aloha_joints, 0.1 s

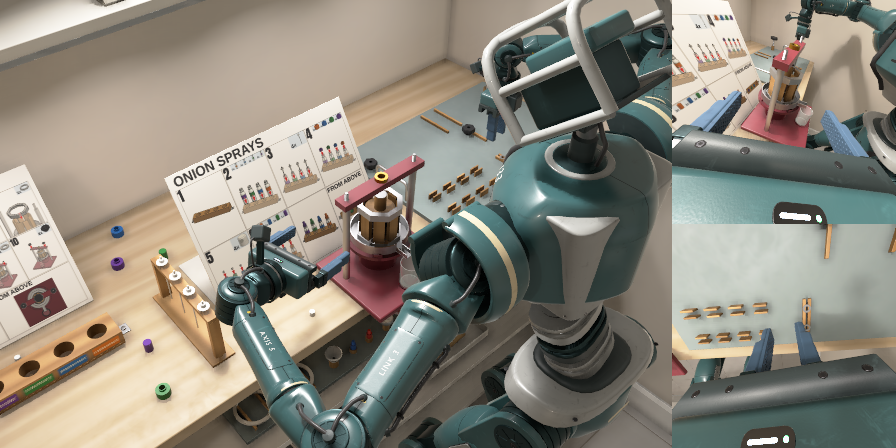R joints 107 67 -110 109 -85 84 32, 423 -326 117, 0 0 -100, 15 -99 0, 30. L joints 131 113 -135 119 -30 65 -82, 327 282 203, 25 -95 -21, -97 -25 0, 109. Torso joints 397. Base. Camera -398 806 1057, 58 -46 -67, -64 -77 -3
[2.288, 1.971, -2.350, 2.071, -0.522, 1.136, -1.432, 0.99, 1.866, 1.167, -1.917, 1.906, -1.482, 1.463, 0.565, 0.27, 0.397, 0.000, 0.000, 0.000]

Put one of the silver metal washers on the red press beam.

[2.289, 1.970, -2.351, 2.071, -0.522, 1.136, -1.432, 0.99, 1.810, 1.211, -1.942, 1.866, -1.529, 1.407, 0.572, 0.27, 0.397, 0.000, 0.000, 0.000]
